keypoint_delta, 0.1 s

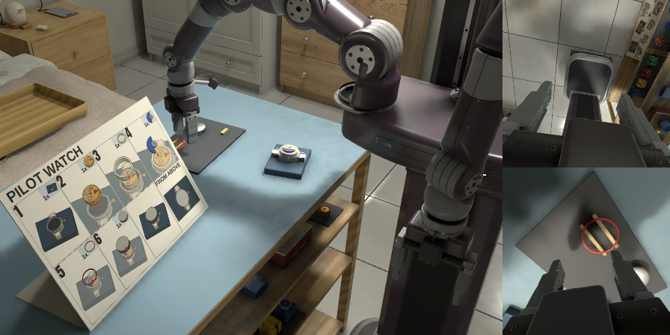R -178 765 1317, 1 100 0, -55 1 83, 67. L 300 687 680, 0 100 0, -83 0 55, 94. Base. Camera 827, 0 56 83, 100 0 0

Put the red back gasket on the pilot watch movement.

R473503507504502507491500497 L500500500 B500500500
